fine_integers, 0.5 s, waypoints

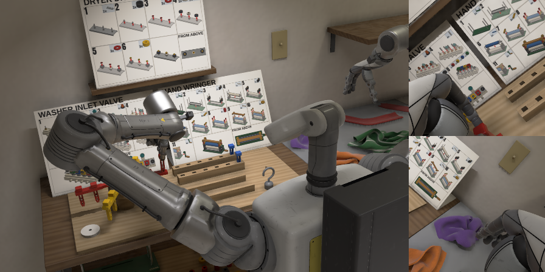R 460 -513 250, 0 0 -100, 100 0 0, 104, tips 9 -10 133, 25 112 135, 7 113 135, -11 113 131. L 612 165 168, 3 3 -100, -99 14 -2, 4, tips 16 -36 133, 17 -64 135, 7 -48 68, -11 -46 61. Base. Camera -627 596 826, 82 -39 -42, -46 -89 -8
46000,-51336,25001,-22194,-22203,14,10370,877,-990,13309,2488,11225,13492,651,11268,13534,-1137,11308,13134,61204,16538,16775,-20349,23400,76,354,1626,-3625,13345,1693,-6380,13506,737,-4817,6802,-1075,-4612,6050,0,0,0

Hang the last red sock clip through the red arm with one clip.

45990,-51334,25005,-22193,-22202,25,10370,878,-985,13311,2491,11221,13493,654,11266,13535,-1140,11305,13136,61176,16620,14625,-20349,23403,60,0,2027,-6430,12143,2260,-3523,12167,731,-4769,6848,-1071,-4534,6103,20,-7,-1
